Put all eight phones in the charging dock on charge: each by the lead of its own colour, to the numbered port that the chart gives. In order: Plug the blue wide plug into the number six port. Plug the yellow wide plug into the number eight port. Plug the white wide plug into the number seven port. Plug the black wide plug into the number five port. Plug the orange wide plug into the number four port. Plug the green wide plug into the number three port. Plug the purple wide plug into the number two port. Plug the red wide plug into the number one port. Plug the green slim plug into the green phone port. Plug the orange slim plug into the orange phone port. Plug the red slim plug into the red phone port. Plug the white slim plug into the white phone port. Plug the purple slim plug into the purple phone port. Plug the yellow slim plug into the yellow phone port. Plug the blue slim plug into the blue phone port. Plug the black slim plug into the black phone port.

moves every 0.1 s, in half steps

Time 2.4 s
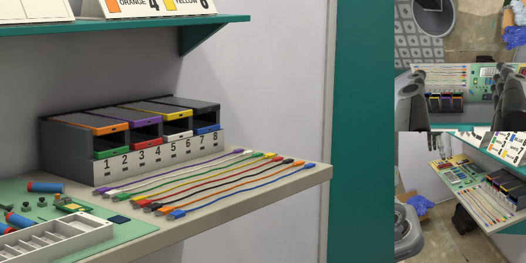C513 R517496475500600500428500430152t500408676i530590678m500590678r470590678e614417491

hold
Ri500503499r500503499
Ri500513494r500513494
Ri500520490r500520490
Ri500527483r500527483
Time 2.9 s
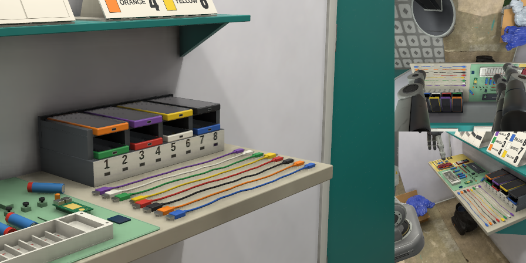C513 R517496475500600500428500430152t500408676i530606671m500590678r470606671e614417491

Ri500521485r500521485
Ri500513489r500513489
Ri500507494r500507494
hold
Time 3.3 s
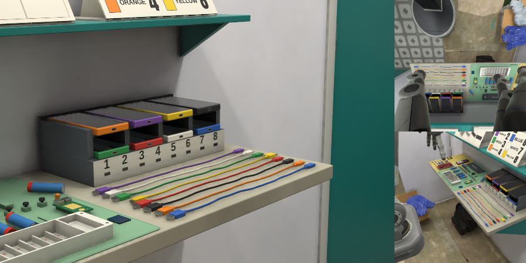C513 R517496475500600500428500430152t500407676i530624657m500590678r470624657e614417491

Rt500501500m500499500
R500512504500492500500t500509500m500491500
R499530509500478500500t500512500m500488500
R499558518500460500500t500511499m500489499
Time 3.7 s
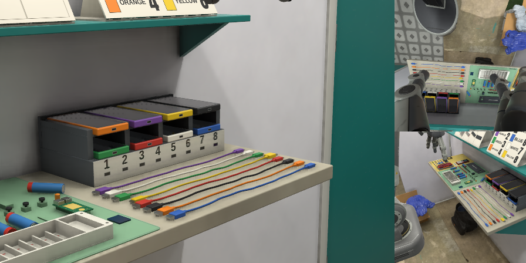C513 R517501477500600500438500422139t500417677i530625657m500579679r470625657e614417492

R498584527500440500500t500509499m500490499
R497602534500428500500t500507500m500489500
R496612537500422500500t500507500m500488500
R496614537500420500500t500507500m500488500
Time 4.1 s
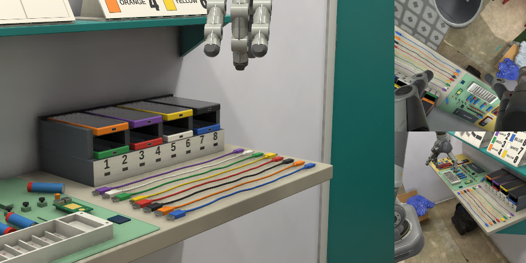C513 R516524484501600500490500400116t500426676i530625657m500566678r470625657e608420498

R496614537501422502500t500507500m500488500
R497608534499430503500t500508500m500488500
R498600531499442503500t500508499m500488500
R499580524501458502500t500509500m500488497
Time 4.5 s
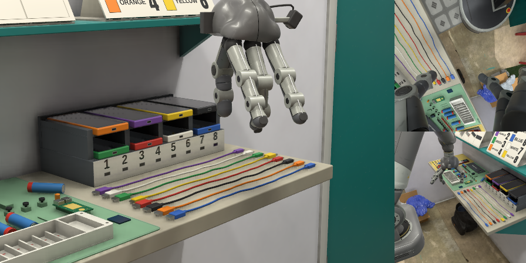C513 R516548491501600500540500408093t500435676i530625657m500551678r470625657e599427509

R499554518501474502500t500509500m500488491
R499530509501486502500t500510500m500487485
Rt500510500m500488486
R500500500t500510500m500489491
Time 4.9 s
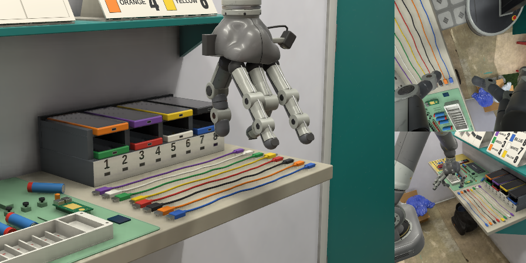C513 R515554493500600500548500412065t500445676i530625657m500533662r470625657e596430512

Rt500510495m500490496
Rt500512489m500490499
Rt500512485m500489500
Rt500513486m500495500
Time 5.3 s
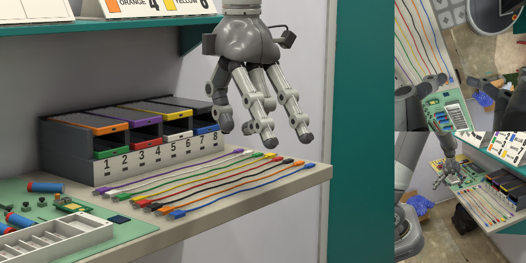C513 R515554493500600500548500412037t500461664i530625657m500521660r470625657e596430512

Rt500510491m500495500
Rt500507496
Rt500505500
R499502503t500505501
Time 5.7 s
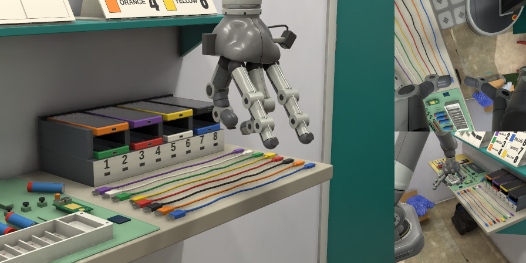C513 R515554493500600500548500412025t500470657i530625657m500518660r470625657e596430512

R495504509503500501500t500507501
R491506515504502505500t500506500
R487510521505502507500t500506500
R483512527508502509500t500505500
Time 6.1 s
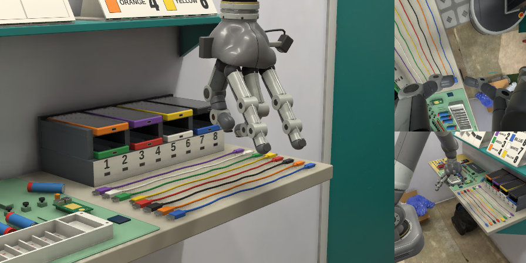C513 R513556497496600504547505412018t500477658i530625657m500518660r470625657e595430512

R477514534511502510500t500501499i500499501m500498499r500499501
R473514538512502512500t500500499i500500501m500499500r500500501
R471516543511502515500t500501499m500498499
R468516546512502519500t500504499i500495504m500495498r500495504e493498483
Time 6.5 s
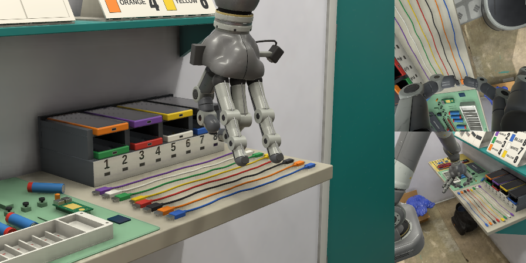C513 R506559506486598512544517412015t500478657i530624657m500516659r470624657e593431511

R466514547513500520500t500502500i500499500m500501500r500499500e492498477
R463510546513498520500i500503497r500503497e492500482
R461508547513498520500t500500501i500505496r500503497e491500484
R461506547512498523500i500505496r500503497e490500482
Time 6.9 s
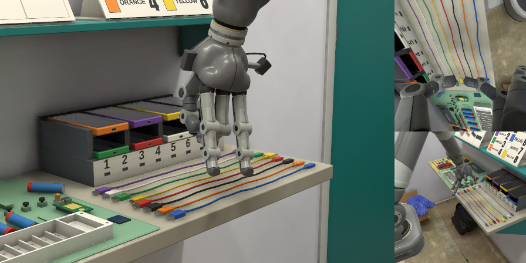C513 R497561517472594521541532415014t500480658i530622660m500517659r470619662e591431507

R462504543510494524500i500504496r500503497e491498480
R464500537508492523500i500502498r500507494e492498477
R467498534506490524500i500503498r500507494
R470498526505488522500i500504496r500505496
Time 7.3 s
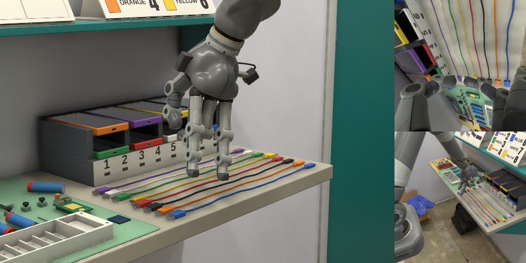C513 R490562524457587523540542419014t500480658i530623659m500517660r470622659e589431504

R476496519502486519500i500502498r500502498
R481496511498484516500
R483496501495484513500r500502498
R480496485490482513500r500503497e488502468
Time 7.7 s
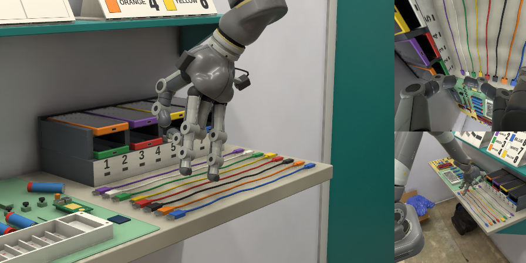C513 R484561526443581515545546423014t500480658i530625657m500517660r470622660e587431500

R478496464485482511500e483504461
R479498446481482506500r500504496e483506466
R484500442479482502500e483508470
R488502442480484498500e483510470
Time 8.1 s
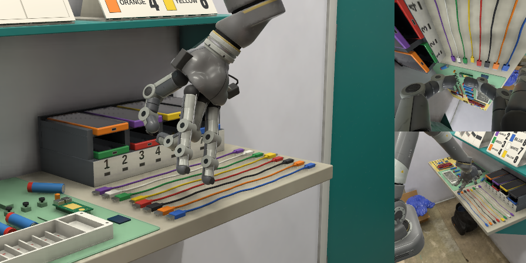C513 R480561513440580495554536424014t500480658i530625657m500517660r470622659e584433492

R489500444482484493500e483512470
R490500446485486491500e481514471
R493502449488488488500e481514471
R497502453489488485500e482514473
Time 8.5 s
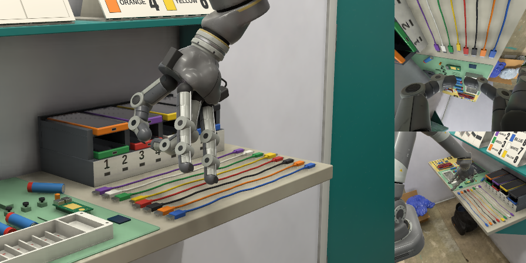C513 R479561502447583482563524426014t500480658i530625657m500517660r470622659e580435485

R504504459491488484500e484514472
R509504466495490483500e486514471
R513504470496492480500e488512472
R515504474498494479500e488512472
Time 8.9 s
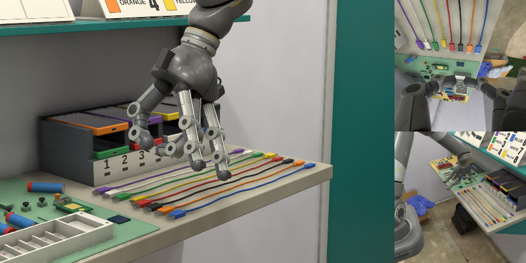C513 R481562494460588474571512430014t500480658i530625657m500517660r470622659e577438479

R515504480500496480500
R518502486503496481500
R518502490506498482500
R517500493504498485500
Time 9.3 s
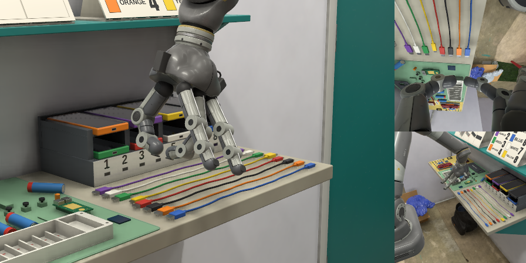C513 R486563490475594476574502432014t500480658i530625657m500517660r470622659e575440474

R515498494504498485500
R514500496505500487500e494510476
R511500500504500489500
R508498499503500492500
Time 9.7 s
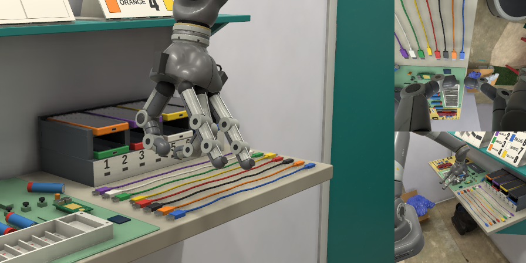C513 R489563490484596478574497433014t500480658i530625657m500517660r470622659e574442470

R507498501504500494500
R504500500
hold
hold
hold
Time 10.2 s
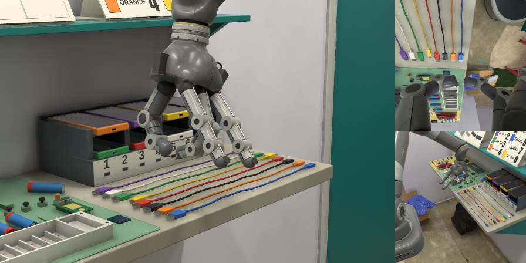C513 R489563490486597480574497433014t500480658i530625657m500517660r470622659e574442469

R500518500499500498500
R500538500
R500546500
R502538499
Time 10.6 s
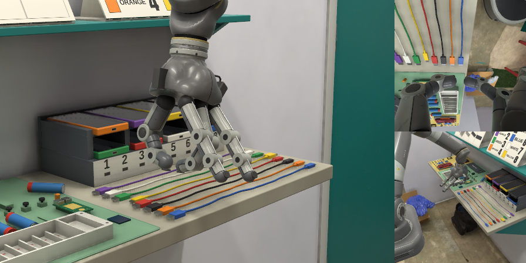C513 R489570490487597479574496433014t500480658i530625657m500517660r470622659e571445469

R503522501
R501508502
hold
hold
hold
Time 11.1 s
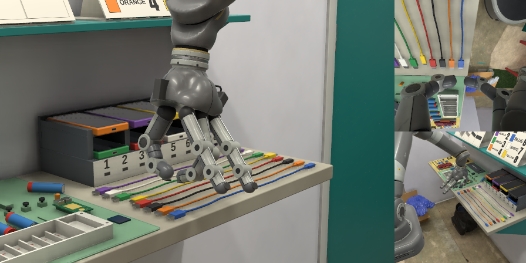C513 R490573490487597479574496433014t500480658i530625657m500517660r470622659e570447469

R509516507
R518536512
R521548513
R518550512
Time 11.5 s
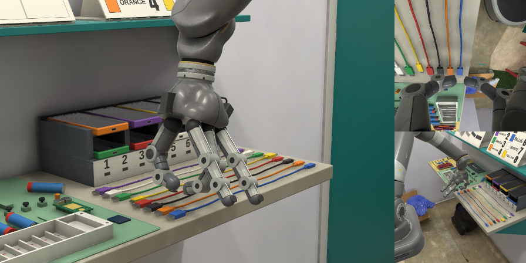C513 R492580492487597479574496433014t500480658i530625657m500517660r470622659e568449470

R512544508
R503532503
R497516499
R498506494502500499500
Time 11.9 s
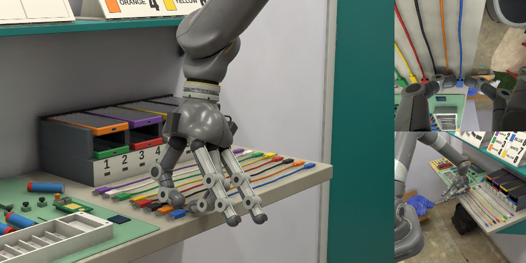C513 R494586493486597480574496433013t500481657i530625657m500517660r470622659e566452471

R498506494
hold
Rt500498502
hold
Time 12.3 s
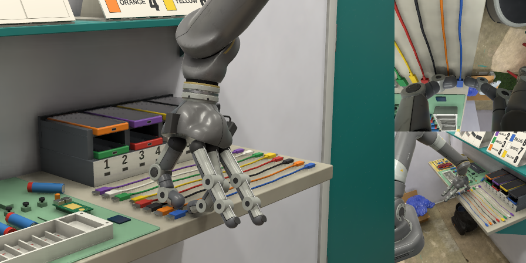C513 R493586493486597480574497432013t500482656i530625657m500517660r470622659e566452470

Rt500497503
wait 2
R498504496t500502503m500497501r500503497
R498504494t500503502m500496501
R499506494t500503501m500495500
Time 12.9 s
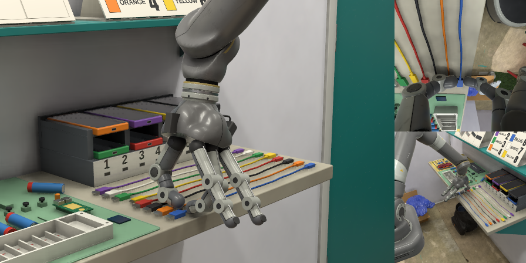C513 R493586493486597481574497432009t500483657i530625657m500515660r470621660e566452470

Rt500499501m500499500
Rt500500499i500498502m500496497r500502498
R498504496i500493506m500495497r500498501
R498498496t500501500r500496503
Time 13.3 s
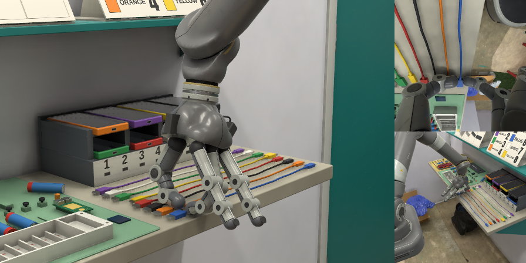C513 R493587492486597480574497432009t500483656i530623659m500515660r470619662e566452470

R499490498i500492506r500497502
R500480500i500493505m500496498r500499500
R500472500i500493505m500497499r500503498
R500482500i500494504
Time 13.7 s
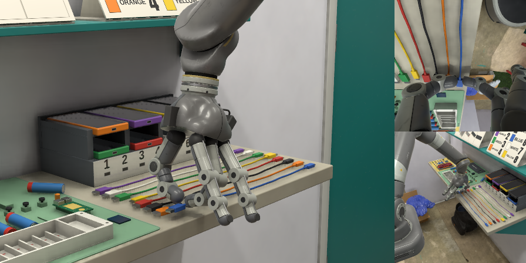C513 R493583492487597480574497433009t500482658i530613666m500514660r470611668e567450470

R500494500i500497502
hold
hold
R498498512500512500500t500503499m500496498r500501499
